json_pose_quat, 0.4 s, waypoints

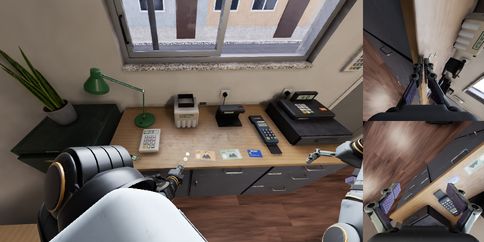R 641 -217 261, 0 0 -100, 0 100 0, 106. L 347 278 22, 73 30 -61, 45 46 77, 1. Camera 113 55 743, 51 48 -71, 68 -73 0
{"right": {"position": [0.641, -0.217, 0.261], "rotation": [0.001, 0.000, -1.000, 0.001], "gripper": 0.106}, "left": {"position": [0.347, 0.278, 0.022], "rotation": [0.289, 0.401, 0.803, 0.334], "gripper": 0.001}}

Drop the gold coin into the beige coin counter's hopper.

{"right": {"rotation": [0.000, 0.000, -1.000, 0.001]}, "left": {"position": [0.450, 0.342, 0.087], "rotation": [0.261, 0.416, 0.798, 0.349], "gripper": 0.000}}
